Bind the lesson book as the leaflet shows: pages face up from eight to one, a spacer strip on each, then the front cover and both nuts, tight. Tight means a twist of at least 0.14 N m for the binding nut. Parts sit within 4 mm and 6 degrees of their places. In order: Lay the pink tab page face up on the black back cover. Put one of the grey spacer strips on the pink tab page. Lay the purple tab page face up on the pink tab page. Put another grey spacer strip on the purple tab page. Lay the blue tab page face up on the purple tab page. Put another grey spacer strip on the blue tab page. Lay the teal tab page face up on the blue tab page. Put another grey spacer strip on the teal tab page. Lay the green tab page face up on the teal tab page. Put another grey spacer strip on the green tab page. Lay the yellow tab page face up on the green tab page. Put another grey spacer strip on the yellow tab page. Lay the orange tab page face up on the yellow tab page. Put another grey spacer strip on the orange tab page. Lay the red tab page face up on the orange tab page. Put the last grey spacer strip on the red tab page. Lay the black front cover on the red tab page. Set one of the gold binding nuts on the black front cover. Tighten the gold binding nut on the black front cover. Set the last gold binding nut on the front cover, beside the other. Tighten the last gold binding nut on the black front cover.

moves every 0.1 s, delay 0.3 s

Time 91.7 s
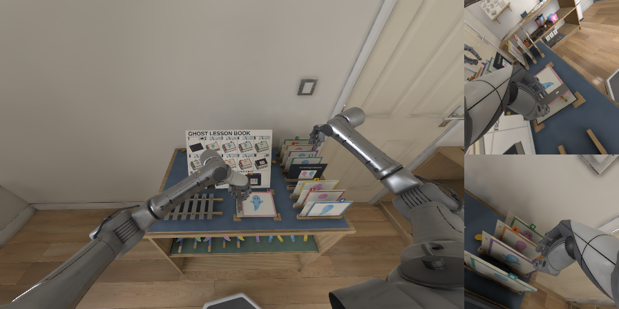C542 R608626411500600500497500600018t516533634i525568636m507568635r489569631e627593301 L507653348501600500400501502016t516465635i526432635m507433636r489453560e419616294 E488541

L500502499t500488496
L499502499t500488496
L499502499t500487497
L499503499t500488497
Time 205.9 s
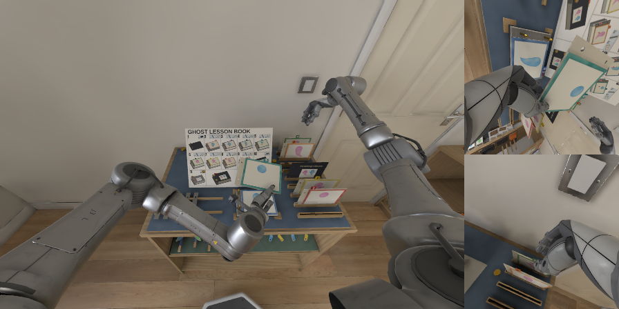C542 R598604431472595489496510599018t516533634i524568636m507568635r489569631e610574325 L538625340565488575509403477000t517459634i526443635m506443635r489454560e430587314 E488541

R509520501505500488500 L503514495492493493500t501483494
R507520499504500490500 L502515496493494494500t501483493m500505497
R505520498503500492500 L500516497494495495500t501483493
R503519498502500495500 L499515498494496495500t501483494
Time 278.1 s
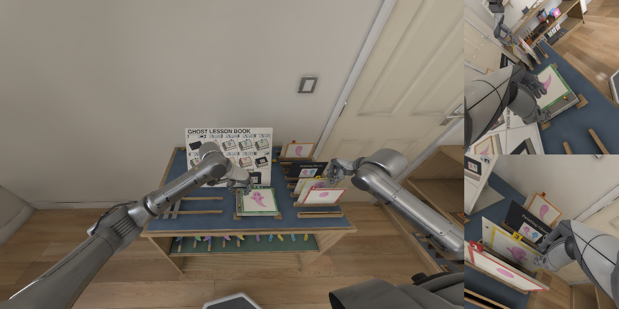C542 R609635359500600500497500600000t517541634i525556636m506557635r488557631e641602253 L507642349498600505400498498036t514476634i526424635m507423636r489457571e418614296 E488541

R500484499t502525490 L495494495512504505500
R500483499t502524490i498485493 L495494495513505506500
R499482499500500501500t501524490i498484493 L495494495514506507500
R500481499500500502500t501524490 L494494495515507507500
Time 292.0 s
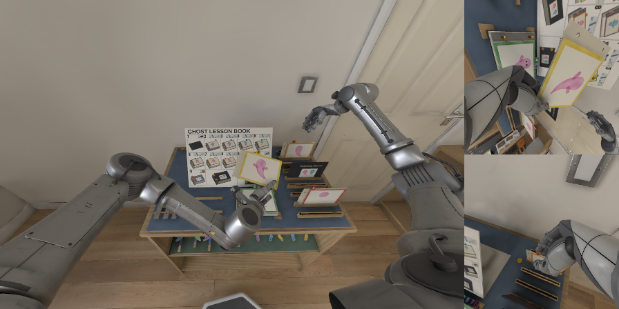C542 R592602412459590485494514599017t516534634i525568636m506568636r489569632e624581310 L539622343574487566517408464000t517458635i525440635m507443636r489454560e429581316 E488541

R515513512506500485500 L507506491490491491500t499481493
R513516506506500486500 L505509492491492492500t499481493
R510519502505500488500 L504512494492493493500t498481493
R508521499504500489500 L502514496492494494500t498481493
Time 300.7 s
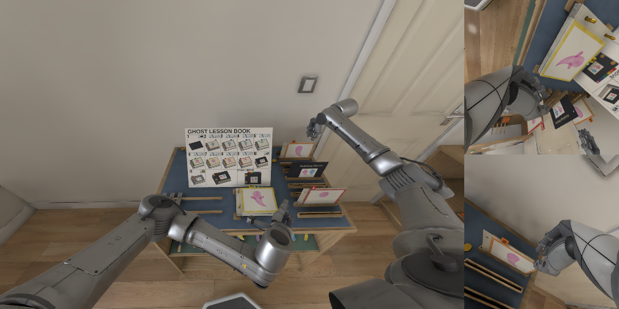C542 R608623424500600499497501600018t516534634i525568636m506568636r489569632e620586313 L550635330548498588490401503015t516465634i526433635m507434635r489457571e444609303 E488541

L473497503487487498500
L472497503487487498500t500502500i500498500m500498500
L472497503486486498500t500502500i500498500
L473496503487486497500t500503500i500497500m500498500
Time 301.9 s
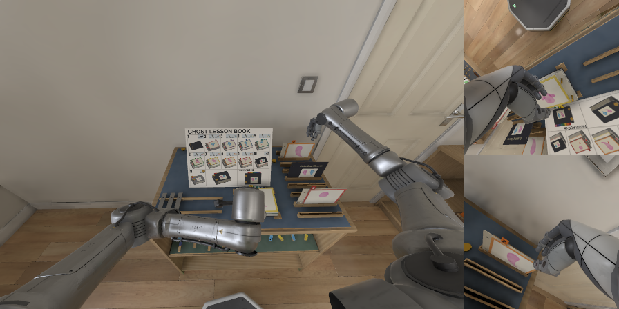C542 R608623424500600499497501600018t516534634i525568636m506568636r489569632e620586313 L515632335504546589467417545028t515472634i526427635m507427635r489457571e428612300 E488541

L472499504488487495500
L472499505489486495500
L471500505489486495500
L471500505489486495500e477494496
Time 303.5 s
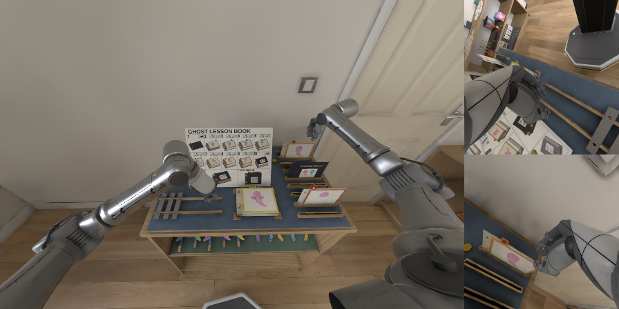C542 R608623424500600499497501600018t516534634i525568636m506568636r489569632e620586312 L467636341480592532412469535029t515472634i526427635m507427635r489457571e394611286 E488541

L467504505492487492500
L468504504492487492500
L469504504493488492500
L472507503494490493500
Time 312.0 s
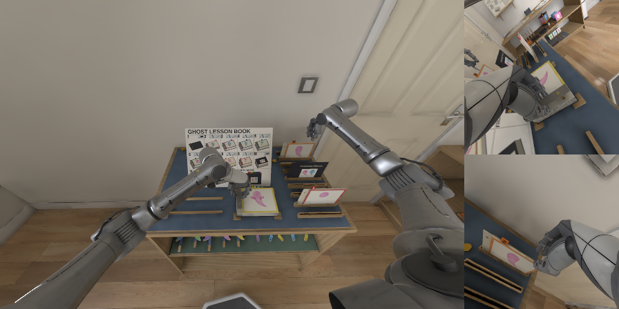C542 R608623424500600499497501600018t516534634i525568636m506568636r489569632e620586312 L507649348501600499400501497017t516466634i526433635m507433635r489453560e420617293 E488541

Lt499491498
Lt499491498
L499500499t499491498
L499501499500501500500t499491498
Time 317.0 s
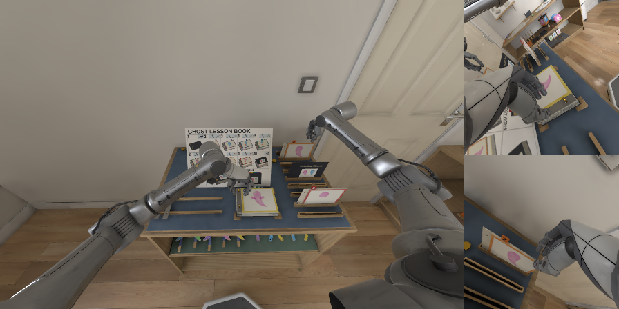C542 R608627424500600499497501600018t516534634i525568636m506568636r489569632e620588312 L508643349501600499400501498029t515472634i526427635m507427635r489457571e419613296 E488541

R499510499
R499507499
R499504499
R499502498
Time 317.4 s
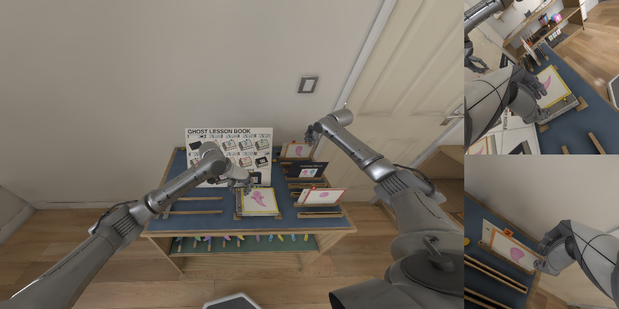C542 R608634424500600500497500600018t516534634i525568636m506568636r489569632e619591311 L508643349501600499400501498029t515472634i526427635m507427635r489457571e419613296 E488541

hold
hold
R500498499
Rt500501501i500497500m500498500r500498500
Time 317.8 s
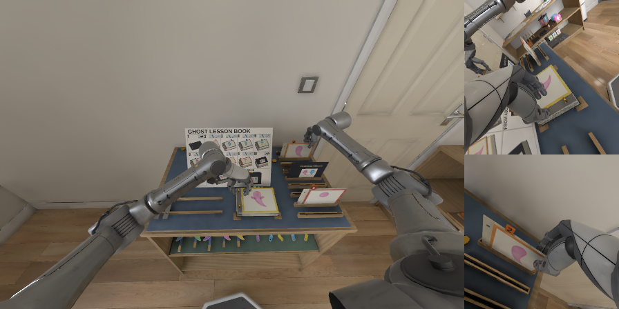C542 R608637424500600500497500600018t516534634i525568636m506568636r489569632e618592311 L508643349501600499400501498029t515472634i526427635m507427635r489457571e419613296 E488541

Rt501504501i500494500m500495500r500494500
Rt501505500i500494500m500495500
Rt501506500i500494500m500494500r500494500
Rt501505500i500494500m500494500r500494500
Rt501505500i500493500m500494500r500494500
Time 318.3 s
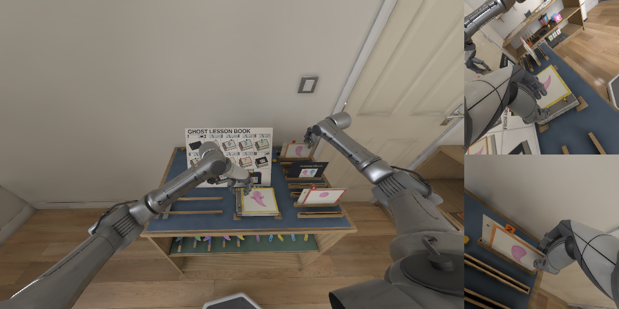C542 R608637424500600500497500600014t516535635i525565636m506565636r489566632e618592311 L507643349501600499400501498029t515472634i526427635m507427635r489457571e419613296 E488541

Rt500501499i500497499m500499499r500494500
Rt501511496i499494497m500498498r500495500
Rt502522491i498490494m500496497r500496498
Rt504529488i497489494m500494497r500495498
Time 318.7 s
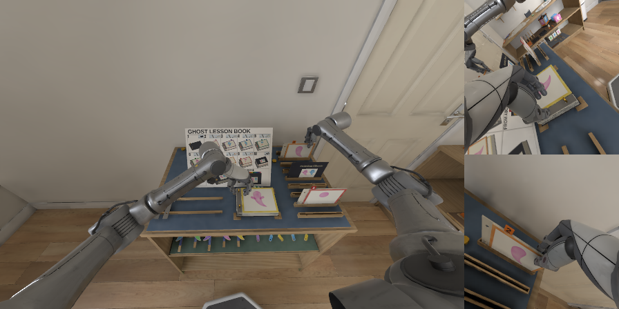C542 R608637424500600500497500600002t517539635i525558637m506558636r489558632e618592311 L508643349501600499400501498029t515472634i526427635m507427635r489457571e419613296 E488541

Rt503528489
Rt503527489i497487494m499494498r500495498 Lt500502500i500497500m500498500
R499496498t503526489i498486494 L499498498501501501500t499503500i500496500m500496500
R499495498t503526489m500493497r500494497 L498498498503501501500m500497500
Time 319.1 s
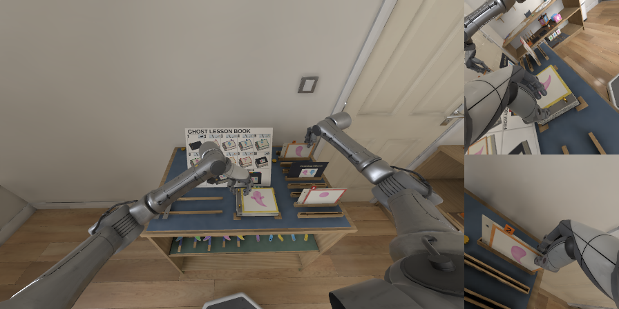C542 R608637424500600500497500600000t517541634i524557636m507557634r489556632e618592311 L508643349501600499400501498029t515472634i526427635m507427635r489457571e419613296 E488541

R499493498t503526489 L498498498504501502500
R499491498t503526489 L497497497505501502500
R499488498t503526489r500495498 L497496497506502502500
R499487498t503526489 L497496496507503502500
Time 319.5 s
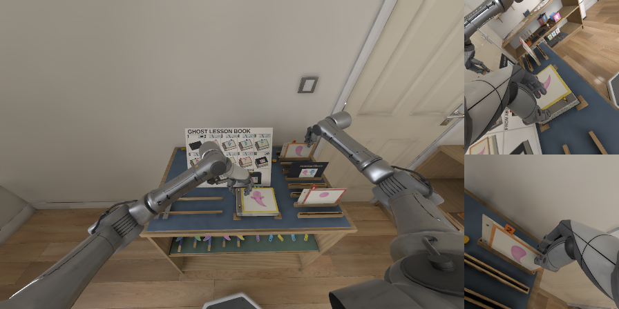C542 R608636424500600500497500600000t517541634i525557636m507557635r489556632e618592311 L507643348500600502400500499035t514475634i526423635m507423635r489457571e418613296 E488541

R499485498t503526489 L497496496508503503500
R499484499t503526489 L496495496510503504500
R499482499t503526489 L495494496511504505500
R499480499t503526490 L495494495512505505500
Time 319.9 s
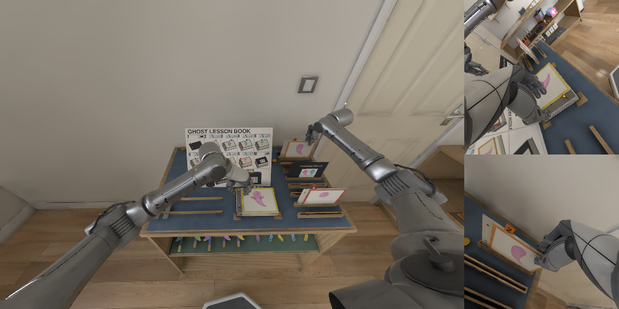C542 R608632423500600500497500600000t517541634i525557636m507557635r488557632e619591311 L506642348497599511400496502036t514475634i526423635m507423635r489457571e417613296 E488541

R499477498t503526490 L495494495513505506500
R499476498t503526489 L495495495514506507500
R499475499t503526489 L494494495515506507500
R499475499t503526489 L494494495515507507500
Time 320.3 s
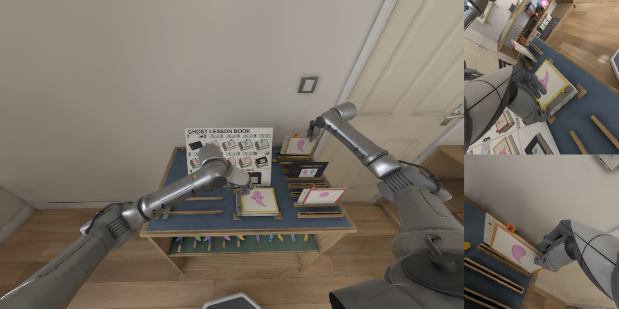C542 R608626424500600500497500600000t517541634i525557636m507557635r488556632e620588312 L504640348491596527401489506036t514475634i526423635m507423635r489457571e414612295 E488541

R499474499t503525489 L494494494515507507500
R500475499t503525489 L494494495515507508500
R500474499t503525489 L495494495514507508500
R499475498t503525489r501495498 L495494496514507508500
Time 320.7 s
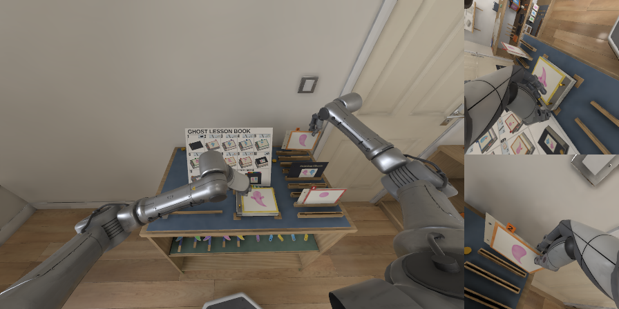C542 R608616424500600500497500600000t517541634i525557636m507557635r488556632e621584313 L502637347485587547403477512036t514475634i526423635m507423635r489457571e411611295 E488541

R499475498t502525489 L495495496514508508500
R499475498t502525489m499493496 L495495496514508509500
R499474497t503525489 L495496496514508509500
R498475496500500501500t503525490 L495496496513508509500
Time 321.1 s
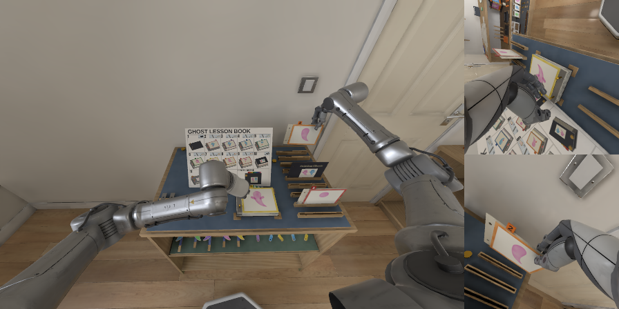C542 R608606424500600500497500600000t517541634i525557636m507557635r489555632e621579314 L500634347482573565408463515036t514475634i526423635m507423635r489457571e409610295 E488541

R497478491499500502500t503525490 L495496497513508509500
R496482485499500503500t503525490 L495495497513508509500
R494487480499500504500t503526489 L495496497513508509500
R493492477498500504500t503526489e512498488 L496496497513508509500
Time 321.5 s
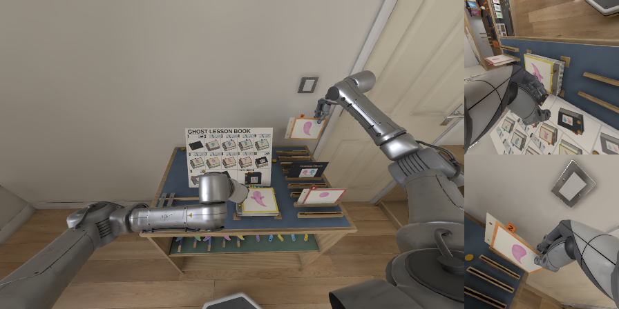C542 R608598423500600500497500600000t517541634i525557636m507556634r489555632e622575315 L498632346482559578415451517036t514475634i526423635m507423635r489457571e406608296 E488541

R493496476498500504500t503526489 L496496497513508509500
R493498476498500505500t503526489 L496497498513509510500
R492498477498500505500t503526489 L496497499512509510500
R493499477498500505500t503526489 L496497499512508510500
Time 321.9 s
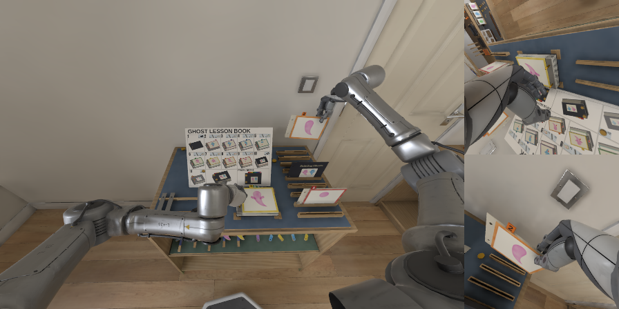C542 R605592415495600498497502600000t517541634i525557636m507556634r489555632e626573311 L497629346485539591425436516036t514475634i526423635m507423635r489457571e404605297 E488541

R492499476498500505500t503526489 L497496499512508510500
R492499476498500506500t503526489 L497496499512509510500
R491498477498500506500t503526489 L497497499512509510500
R491499478498500506500t503526489 L496497499512509510500
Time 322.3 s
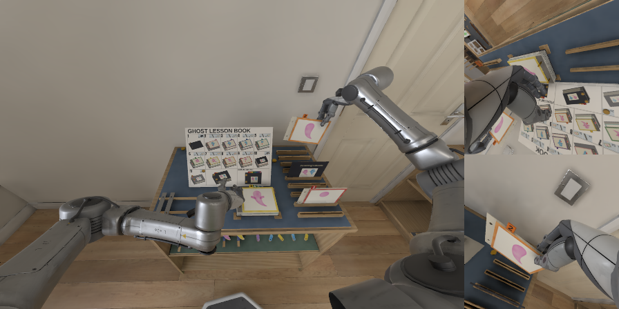C542 R603592407489599496497503600000t517541634i525557636m507556634r489555632e631574305 L496627346492523597435425513036t514475634i526423635m507423635r489457571e402602298 E488541

R489500478497500507500t503526489 L497497499512508510500
R488501479497500507500t503526489 L497497500511508511500
R487501481497500508500t503526489 L498497500511509511500
R487501483497500508500t503526489 L498497501511509511500
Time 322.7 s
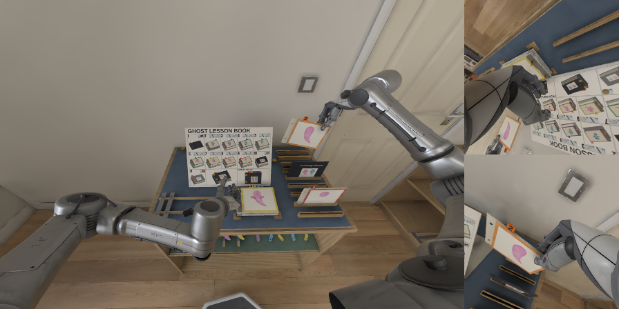C542 R599592397480598494497506600000t517541634i525557636m507556634r489555632e636575298 L495625347504504600450413505036t514475634i526423635m507423635r489457571e400599299 E488541

R486502484497500508500t503526489 L498497500511509511500
R486502486497500508500t503526489 L498497501511509511500
R486502488497500508500t503526489 L498497501511509511500
R486502490497500508500t503526489 L498497502511508511500
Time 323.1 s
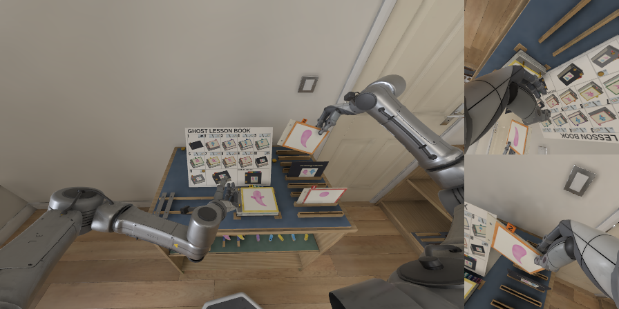C542 R593593390470595490497509600000t517541634i525557636m507556634r489555632e638577294 L495624347516490598464407496036t514475634i526423635m507423635r489457571e398595300 E488541

R486502492497500508500t503526489 L499496502511509511500
R486503492497500508500t503526489 L500496502511509511500
R486502492497500508500t503526489 L500496502511509511500
R486502492497500508500t503526489 L500497502510509512500
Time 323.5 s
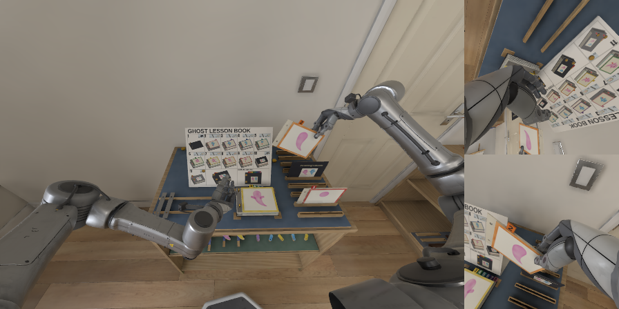C542 R588594386461591487496512599000t517541634i525557636m507556634r489555632e638581291 L496622348529480593477404486036t514475634i526423635m507423635r489457571e396590301 E488541

R486502493498500508500t503526489 L499497502510508512500
R485503492498500508500t503526489 L499496502511509512500
R485503492497500508500t503526489 L500496502511509511500
R485502492497500508500t503526489 L501496503510509511500
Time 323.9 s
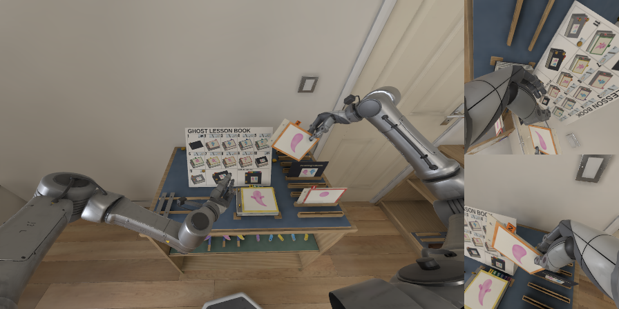C542 R581595383450585483494516598000t517541634i525557636m507556634r489555632e637584291 L497620349547472584492404472036t514475634i526423635m507423635r489457571e395585303 E488541

R486503493497500508500t503526489 L501496503510508512500
R486503493498500508500t503526489 L501496503510509512500e503479507
R486503492498500508500t503526489 L502496503510509512500
R486503492498500508500t503526489 L502496503510509512500
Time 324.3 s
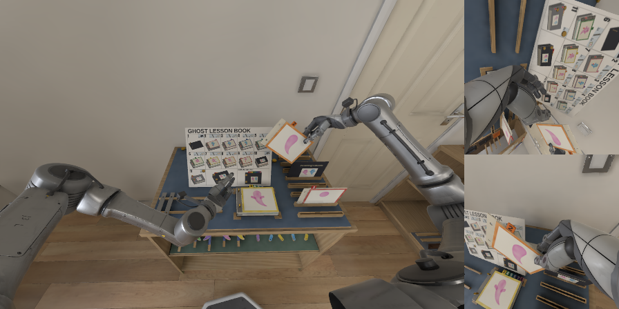C542 R575597380441578480492519598000t517541634i525557636m507556634r489555632e636589289 L498619350561469573503409458036t514475634i526423635m507423635r489457571e394579305 E488541

R486503492497500508500t503526489e492515499 L501496503510508512500
R485503492497500508500t503526489 L502495504510509512500
R485503492497500508500t503526489 L502495504510509512500
R485504492497500508500t503526489 L503495504510509512500
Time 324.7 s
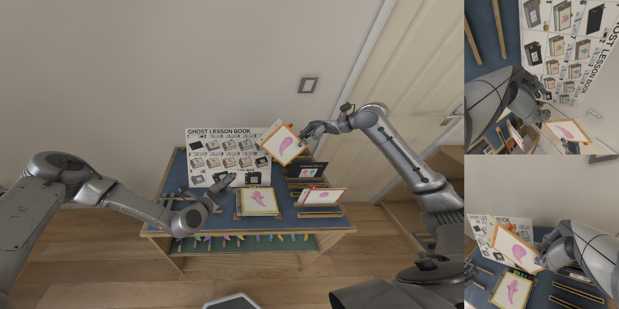C542 R570599378434571478490521597000t517541634i525557636m507556634r489555632e635594288 L500619351573471561511416447036t514475634i526423635m507423635r489457571e395572308 E488541

R486503493498500508500t503526489 L503496503510509512500
R486503492498500508500t503526489 L503496503510509512500
R486503492498500508500t503526489 L503495504509509513500
R485503492497500508500t503526489 L503494504509509513500
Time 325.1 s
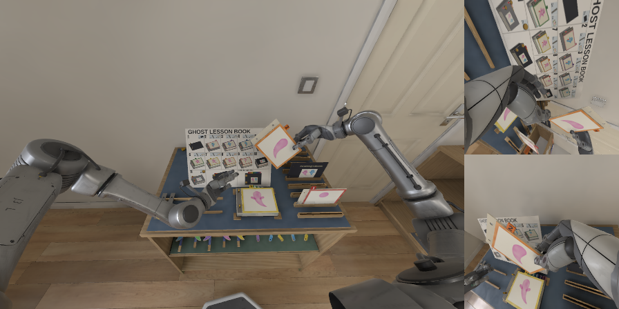C542 R564600375426562475488524596000t517541634i525557636m507556634r489555632e632600286 L501618352585476548517427434036t514475634i526423635m507423635r489457571e396565310 E488541

R486503492497500508500t503526489 L504495504510508512500
R486504492497500508500t504526489 L504495504510509512500
R486504493498501507500t504526489 L504495503509508511500
R487503494498501506500t504526489 L504495503508508510500e504487502
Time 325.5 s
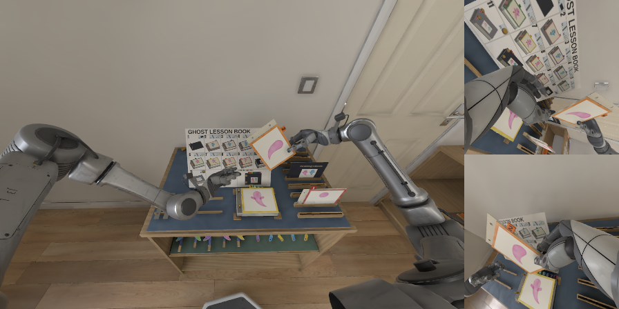C542 R558602372419553473485526595000t517541634i525557636m507556634r489555632e630606284 L503617353593487534520440422036t514475634i526423635m507423635r489457571e398556312 E488541

R489502494498500506500t504526489 L505496502507507509500e500495500
R490501494498500505500t504526489 L506496502506506508500
R491501495499500504500t504526489 L509497502505504506500
R493501496499500504500t504526489 L513498502503503504500
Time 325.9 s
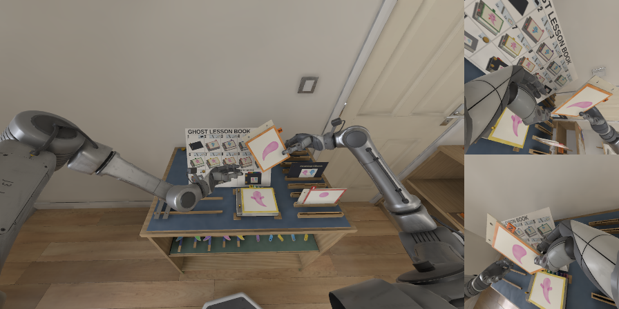C542 R552603369414543472483528595000t517541634i525557636m507556634r489555632e627610282 L506615355598500520518456412036t514475634i526423635m507423635r489457571e401549313 E488541

R495501496t504526489 L514500501
R496500497500500502500t504526489 L511499501
Rt504526489 L505499500
Rt504526489 L501499499
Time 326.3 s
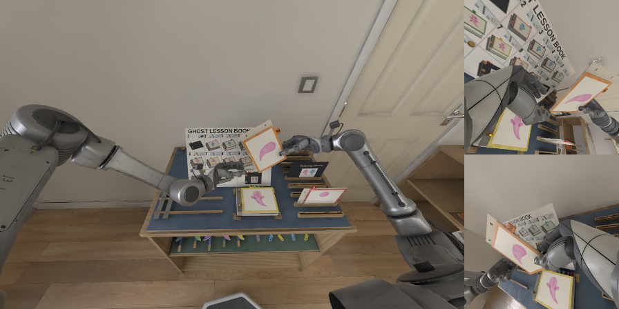C542 R549603368412537471481529594000t517541634i525557636m507556634r489555632e625613281 L511615356599506515516462409036t514475634i526423635m507423635r489457571e404547314 E488541

Rt504526489
Rt504526489
Rt504526489 L500499499i500501500m500501500
Rt504526489 L503499500501500501500
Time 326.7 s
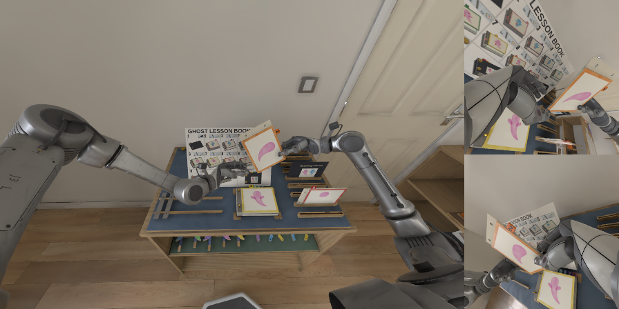C542 R548603367411536471481528594000t517541634i525557636m507556634r489555632e625614280 L513615356599506515516462409036t514475634i526423635m507423635r489457571e406547315 E488541

Rt504526489 L507499501501501501500t500499500i500501500m500501500
Rt504526489 L512499502501502502500t500497500i500501500
Rt504526489 L516499504501502502500t500493499i499503499m500503499r500500498
Rt504526489 L518499504501501502500t500499500i500502500m500502500r500500501
Rt504526489 L517500503t500499500i500501500m500501500r500500501
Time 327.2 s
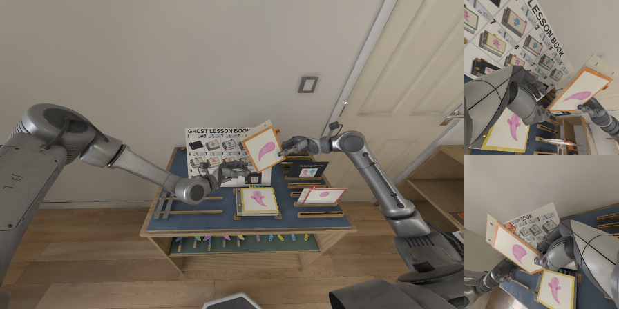C542 R548603367411536471481528594000t517541634i525557636m507556634r489555632e625614280 L514615356599507515516463409035t514475634i526424635m507424635r489457571e408547316 E488541

Rt504526489 L516500501t500496499i500503500m500502500r500500498
L513500501500500500500t500499500i500502500m500502500r499500500
L511501500i499500500m500501500r500500501
L509501500t500496500i500501500m500502500r500500499
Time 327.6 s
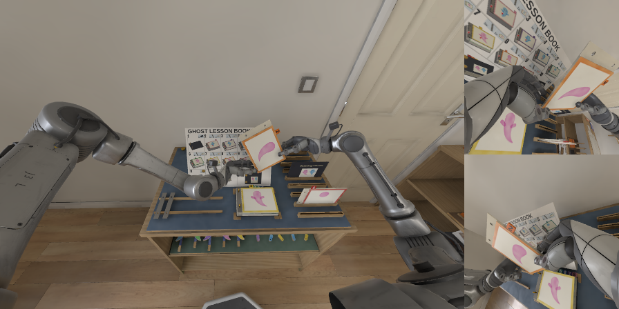C542 R548603367411536471481528594000t517541634i525557636m507556634r489555632e625614280 L521615358599509512515464408029t515471634i526426635m507426635r489457571e413547318 E488541

L507500499t500500501r500500501
L505499499t499500500i500501500m500501500r500500501
Lt500496499i500503500m500503500r500500499
Lt500501500i500499500m500499500r501500500
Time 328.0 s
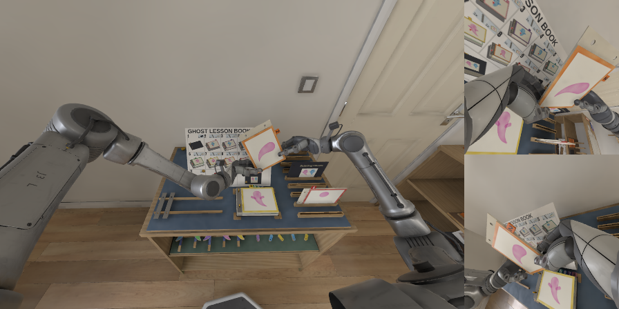C542 R548603367411536471481528594000t517541634i525557636m507556634r489555632e625614280 L527616359599509512515464408025t515469634i525428635m507428635r489457571e418549319 E488541

Lt500497500i500501500m500501500r500500499
Lt499503501i500500501m500499501r500500501
Lt500501501m500501501
Lt500498500i500503500m500504500
